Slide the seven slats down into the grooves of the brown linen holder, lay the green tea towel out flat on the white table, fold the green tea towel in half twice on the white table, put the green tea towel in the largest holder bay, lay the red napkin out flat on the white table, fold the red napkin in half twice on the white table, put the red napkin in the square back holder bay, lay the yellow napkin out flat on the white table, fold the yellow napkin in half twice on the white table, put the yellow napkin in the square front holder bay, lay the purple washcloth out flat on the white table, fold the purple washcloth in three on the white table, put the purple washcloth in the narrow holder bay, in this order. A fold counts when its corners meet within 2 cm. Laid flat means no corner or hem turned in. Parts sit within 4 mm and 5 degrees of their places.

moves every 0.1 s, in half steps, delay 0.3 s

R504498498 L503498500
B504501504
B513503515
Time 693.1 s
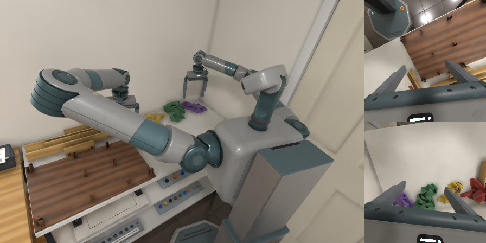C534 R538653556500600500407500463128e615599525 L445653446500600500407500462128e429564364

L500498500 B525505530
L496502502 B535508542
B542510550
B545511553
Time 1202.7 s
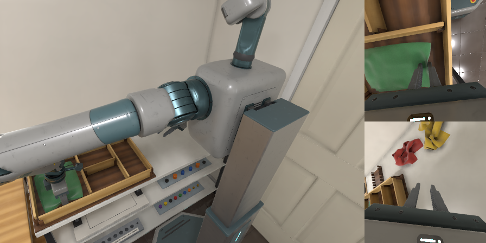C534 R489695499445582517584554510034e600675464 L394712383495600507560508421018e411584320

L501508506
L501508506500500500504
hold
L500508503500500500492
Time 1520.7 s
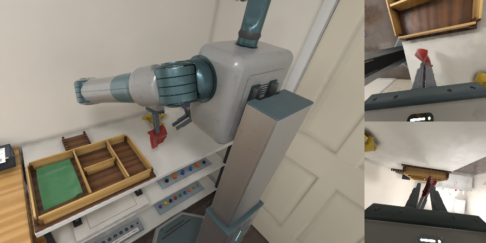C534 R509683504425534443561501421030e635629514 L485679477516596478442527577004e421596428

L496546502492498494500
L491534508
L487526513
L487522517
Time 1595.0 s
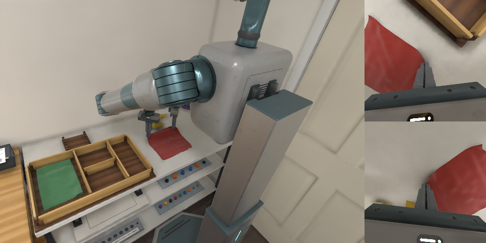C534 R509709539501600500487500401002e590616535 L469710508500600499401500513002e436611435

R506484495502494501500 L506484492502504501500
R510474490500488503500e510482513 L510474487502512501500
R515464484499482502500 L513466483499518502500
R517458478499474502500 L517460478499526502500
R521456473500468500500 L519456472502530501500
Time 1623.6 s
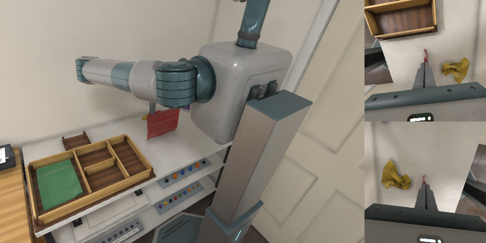C534 R513659534500600500560500420002e597587549 L474659502500600500439500579002e420577438

hold
R500496500
hold
hold
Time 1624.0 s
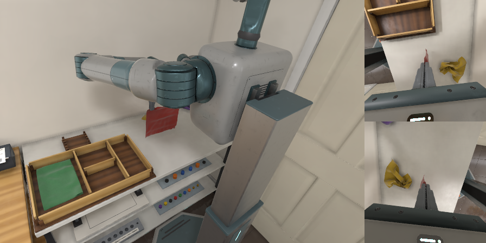C534 R513655534500600500560500420002e596585550 L473655504500600500439500580002e420574438

hold
hold
hold
hold
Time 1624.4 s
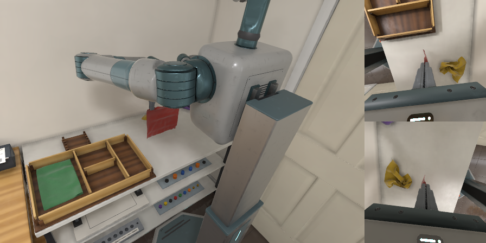C534 R513654535500600500560500420002e596584550 L473654504500600500439500580002e420574439

hold
hold
hold
hold
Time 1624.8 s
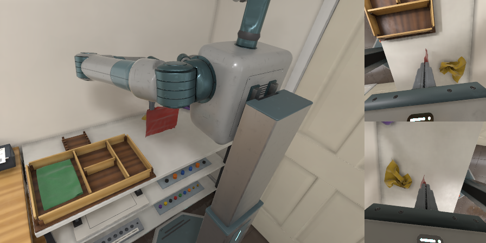C534 R513654535500600500560500420002e596584550 L473654504500600500439500580002e420574439

hold
hold
R505502494 L502504491
R508506489 L505508486
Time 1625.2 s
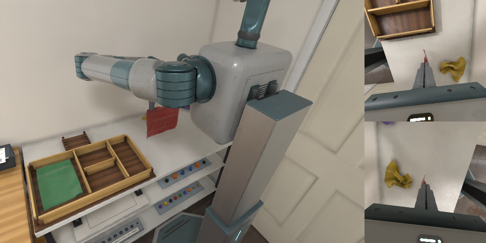C534 R513654535500600500560500420002e596584550 L473654504500600500439500580002e420574439

R515514481500498500500 L513514477500498503500
R521518473 L520520470
R525522467503498500500 L525524464
R529524462 L528526461503500502500
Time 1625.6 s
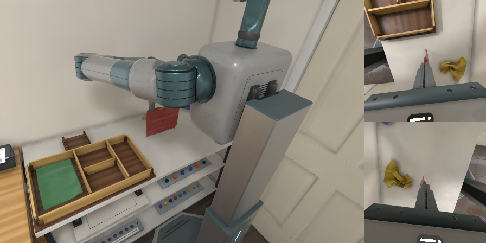C534 R513655534500600500560500420002e597585550 L474655503500600500439500579002e420574438

R530524460504500501500 L527524458
R530524457503500502500 L528524456505500504500
R531526456505498504500 L528524456
R532526459 L528526456504502505500
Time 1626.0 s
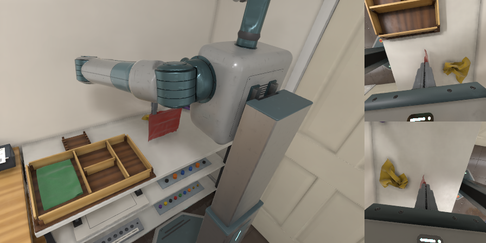C534 R517659529500600501561501421002e599587550 L478659498498600501439498579002e420577438

R532528461505498504500 L529528459504502505500
R531530463506498502500 L529530459505504504500
R529532462506496502500 L529532459505504504500e507522498
R529532459504496501500 L526532459505504504500
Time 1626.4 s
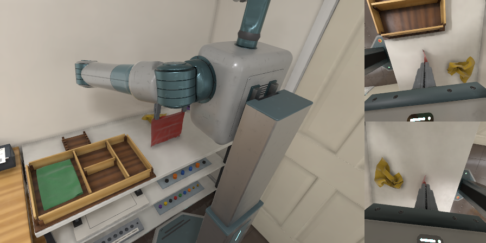C534 R522663522497600503562504421002e603590548 L483663491496600504439495579002e420580436

R528532461505496504500 L526534459505504504500
R528532461505496504500 L526534459503504502500
R526532462505494504500 L528534461502504504500
R528532463506494502500 L528532461504506505500
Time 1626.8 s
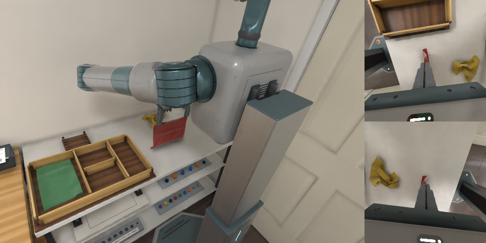C534 R527668516496600506563507423002e606594547 L487668485494600507441491580002e421584436

R528534463506494502500 L526534462504506505500
R528536463506494502500 L524534463504508505500
R527536465506492502500 L524536463504508505500
R528536463504492501500 L524536463504508505500
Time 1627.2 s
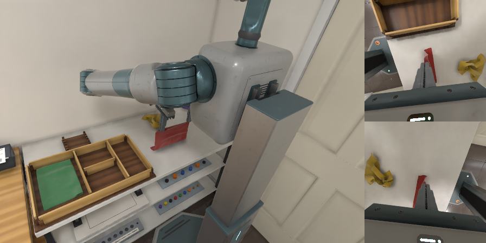C534 R531674511494599509565511425002e610598545 L492674479492599509444489582002e423589435

R525536464504492501500 L525536464505508504500
R526536462506492502500 L522538464505508504500
R525536464506492502500 L522538464504508505500
R527538465506490502500 L522538464504510505500
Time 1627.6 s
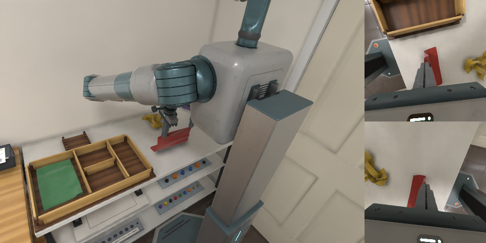C534 R536680505492599511568514428002e612603542 L496680474490599511448485584002e425595435

R525538467506488502500 L524538465504512505500
R525538467507486500500 L525538464504512505500
R524538465509486502500e507522485 L524538465502514507500e525528507
R524538465509484502500 L524538465502516507500e525528507
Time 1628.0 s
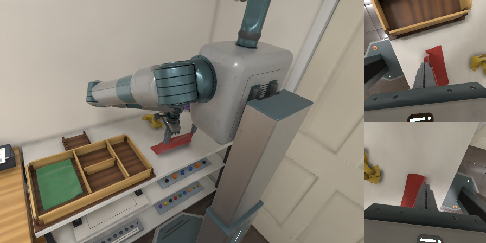C534 R540686500490599513572517432002e614607539 L500686469488598514453482586002e428601435

R523536467509484502500 L521538466504516508500e525526507
R521534469507486500500 L519534469504514508500
R518528473506488502500 L517528475504512505500
R513520480504492501500 L512520481502508504500
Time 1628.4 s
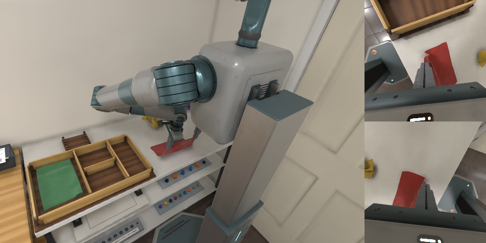C534 R543691495488598516576520438002e616611536 L503692464487598516460479589002e432606435

hold
L503504492
R502500497
hold
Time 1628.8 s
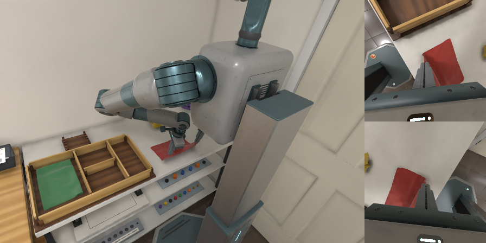C534 R546697491485597519580523445002e617615533 L506698460484597520468476592002e436610436

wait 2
R498496499498502499500 L498494499498498499500
R494494501497506498500 L496490502496494495500
R491488506491512496500 L490484507493488492500
R486484509486518495500 L487480510491482488500
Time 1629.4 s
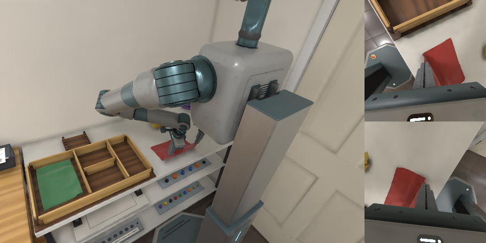C534 R547697491485597519581523445002e618615533 L507698459484597520468476592002e436611436

R482480514483522492500 L483476515488478486500
R479480517483524492500 L482476517487476485500
R480482520483524489500 L480478520487476485500
R479486521484524491500 L479482521487476485500
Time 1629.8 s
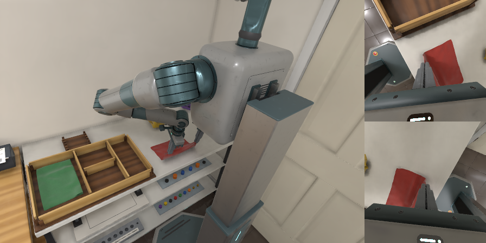C534 R545696491488598515578519440002e617614534 L506696461487598516462480590002e434609434

R479488521484524491500 L477486523487476485500
R479492524483526492500 L478490526488476486500
R478494526482526497500 L478494526491474486500
R478496526481526498500 L477498527495474484500
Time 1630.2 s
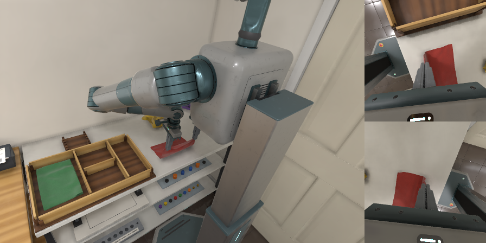C534 R542693495495600507569508428002e614611537 L503693464494600507448491585002e429605432

R478500526482526501500 L475502526496474482500
R478502526482526504500 L475504526497474480500
R478506526482526504500 L475506526497476480500
R478508526482524504500 L477510527497476480500
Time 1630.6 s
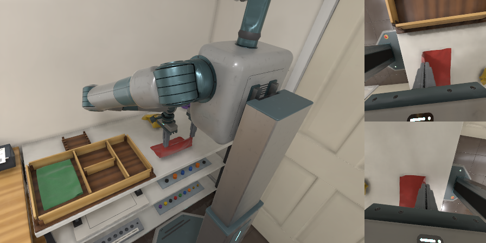C534 R538693499499600497558498418002e613609538 L499692469503600501436501577002e425603428

R479510524482524504500 L478512526498476483500
R481512521483522502500 L480514523498476483500
R485510516486518502500 L485510516498480486500
R489508512490514500500 L489508512498486489500
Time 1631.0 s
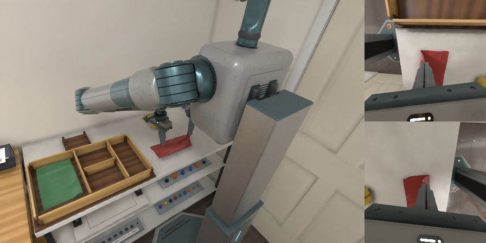C534 R535694504496599486545490411002e616608539 L495693474514599500426511567002e421603422

R494502505494508501500
R497500500
L498498499
hold
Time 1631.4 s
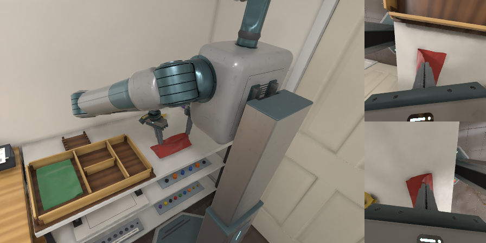C534 R532696507493597479536482408002e616608538 L492695477522598500420518558002e420605418

hold
hold
R497502500497504500500 L500502500500496497500
R496504502496506499500 L498504503498494496500
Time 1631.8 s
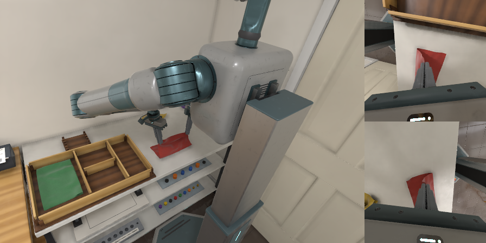C534 R531696508493597477534481408002e617608538 L491695478524597501420519556002e419605418

R492510507493510500500 L495510506498490493500
R490512510490514500500 L492514511497486490500e499506492
R487518513486518499500 L487518513495482486500e498508489
R486520515483520499500 L486520515495480484500
R486522515483520499500 L486522515495480484500
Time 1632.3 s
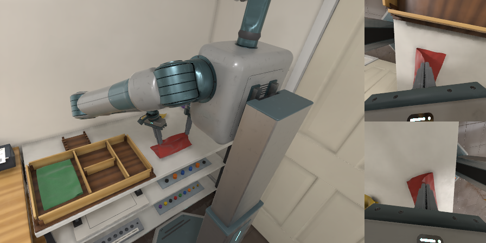C534 R531697508492597475531479407002e616608538 L491696478526597500419521554002e419606417

R487520513483520499500 L487522513495480484500
R490522513484520498500 L490524513494480485500
R492522511484520498500 L492526511494480485500
R493524510484520498500 L493526512494480485500
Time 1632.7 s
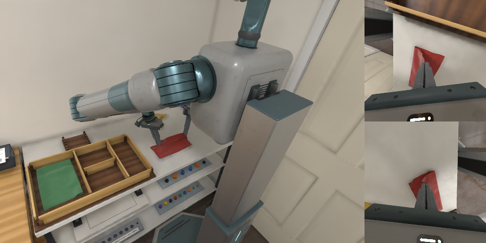C534 R528700511490594467521470407002e616610537 L489700481534594501415530544002e419607415

R493524510484520498500 L492526511492480484500
R491526508482518497500 L493526510492482484500
R491524508484518495500 L493526510492482484500
R492524507484518495500 L495526506491482486500
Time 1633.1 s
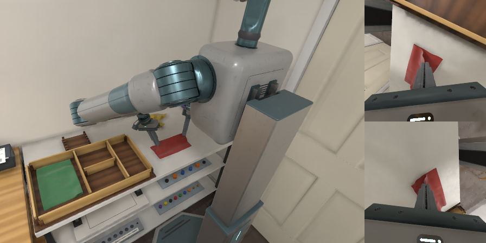C534 R527704513487591460511462408002e615612536 L487704483541591501414538535002e421611413

R496522505485516496500e479514494 L494524505493484487500
R498520503488512496500 L496520502493486490500
R499514502491510498500 L497514500496490492500
L498508499
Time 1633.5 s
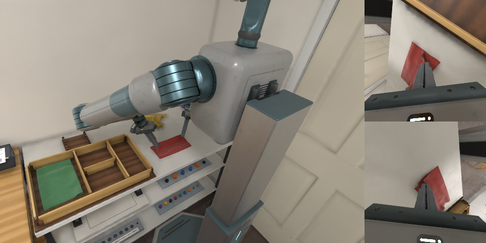C534 R526709515485587453501452412002e613616534 L486708485549587502415548523002e423615411

hold
hold
hold
R500498500498500499500 L498498499
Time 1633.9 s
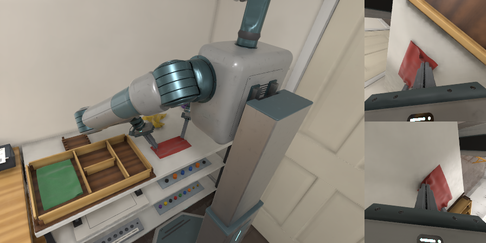C534 R525712515483583448493446416002e611617533 L485712486555584502417554515002e425618411

R499498502 L497498500498500499500
R498498503496500499500 L494496501498500496500
R498498503494500501514 L494496501499500494515
R497496500494500501505 L494494501499500494504
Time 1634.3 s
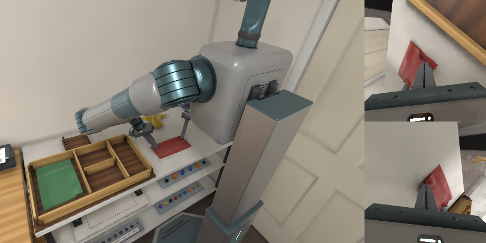C534 R525712516482583447493446416002e611617533 L485712486555584503417554514002e425618411

R498496499496500502493 L497494500499500494497
R498494496497500500500
R499494494498500499506 L504494498500500497509
R498494493 L507492498
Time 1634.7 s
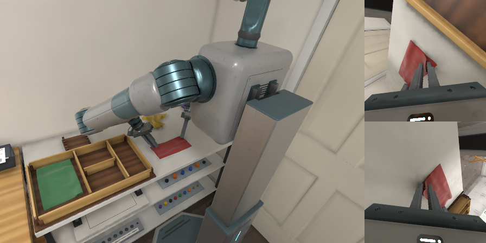C534 R525712516482582445493443418005e610618533 L484712486557582502419556514002e425618411

R499492492500500500506 L508492496500500500505
R500492493 L505492496
R501492496 L502492497
R502492501 L496492499
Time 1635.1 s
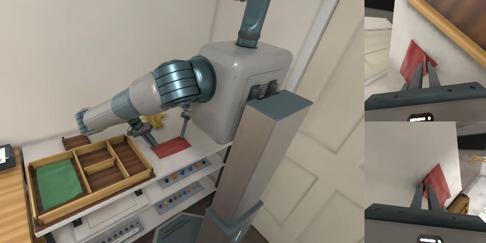C534 R524711516483581444493442419021e609618533 L484711486559581501420558514021e426619411

R503490510 L488490499
R505490516 L482490501
R505490519500500500504 L477490500500500500504
R506492522 L474490501
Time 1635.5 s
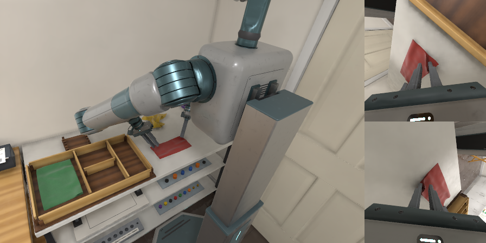C534 R524710516482581444493442419021e610617533 L484710486558581501419558514021e425618411

R506490522500500500497 L474490501
R506486522 L474486501
R504482521 L476482499
R505474519 L478474499e487482500
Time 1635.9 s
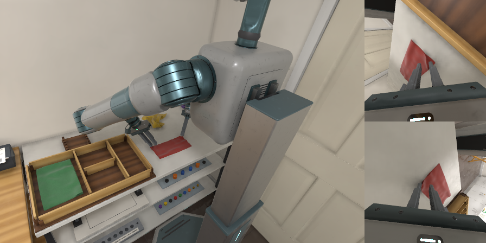C534 R525709519482581444493442419025e610616534 L480708487558581501419558514025e424617410

R505470516 L483470499e484480501
R506470512 L487470500500500500503e486480502
R504476508 L491476498
L495484496500500500494
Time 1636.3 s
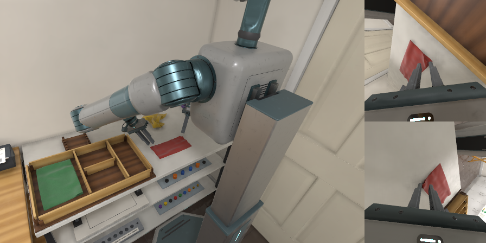C534 R526706523482581444493442419022e610615535 L476705487558581501419558514025e422615410

R500492500
hold
hold
hold
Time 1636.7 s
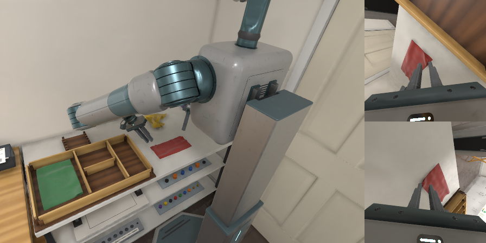C534 R526703525482581444493442419022e612613536 L475702487558581501419558514022e420612409

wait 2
R502496504503498500500 L507500498499500502497
R504492511506496499500 L515500497496500505488
R509486522508492499500 L528502496494502508500
R513482533511488498500 L539502495492502511490
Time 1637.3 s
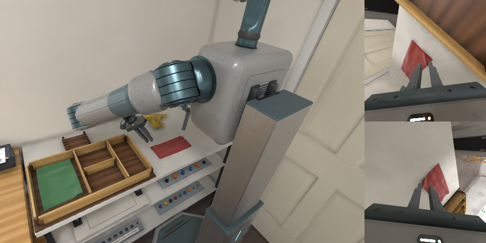C534 R526703525482581444493442419022e612613536 L475702487558581502419558514022e420612409

R517478541511486498500 L545504494490504513500
R518476546514484498500 L547508491490504513500
R518476546514482498500 L544512491493502510500
R516474548516482499500 L539516492495502506500
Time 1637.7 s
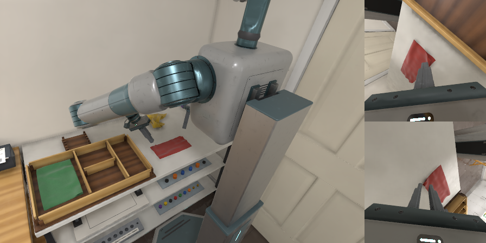C534 R528701529485584447497446416022e611611538 L479702487554584498417554512000e421612412

R515474547516482499500 L530520493
R516474548516484499500e489470517 L522522494
R515474547515484497500 L512526494
R516474548515482497500 L505526496
